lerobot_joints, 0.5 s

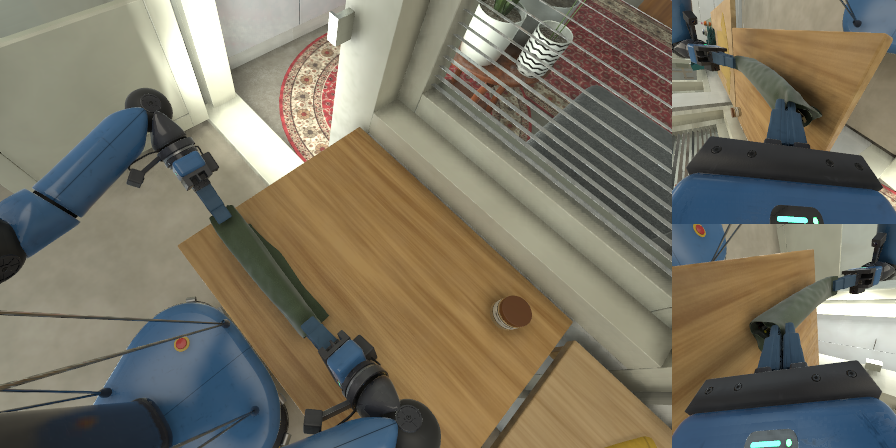R joints 22 -8 102 56 -110 -9, 365 -142 71, 0 84 -54, 0 54 84, 7. L joints 21 -8 102 57 -110 -9, 363 139 71, 0 -84 -54, 0 54 -84, 2. Torso joints 688. Base. Camera 293 -200 679, 35 27 -90, 76 -65 9
{"right_j1.pos": 21.7, "right_j2.pos": -7.7, "right_j3.pos": 101.6, "right_j4.pos": 56.3, "right_j5.pos": -110.4, "right_j6.pos": -8.6, "right_grip.pos": 8, "left_j1.pos": 21.4, "left_j2.pos": -8.3, "left_j3.pos": 102.1, "left_j4.pos": 56.6, "left_j5.pos": -109.9, "left_j6.pos": -8.6, "left_grip.pos": 2, "t1.pos": 687.8, "forward.pos": 0.0, "left.pos": 0.0, "turn_left.pos": 0.0}

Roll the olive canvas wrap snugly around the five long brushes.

{"right_j1.pos": 22.0, "right_j2.pos": -8.3, "right_j3.pos": 100.7, "right_j4.pos": 55.8, "right_j5.pos": -109.9, "right_j6.pos": -10.1, "right_grip.pos": 8, "left_j1.pos": 21.5, "left_j2.pos": -8.4, "left_j3.pos": 100.7, "left_j4.pos": 56.2, "left_j5.pos": -109.2, "left_j6.pos": -9.9, "left_grip.pos": 0, "t1.pos": 687.8, "forward.pos": 0.0, "left.pos": 0.0, "turn_left.pos": 0.0}
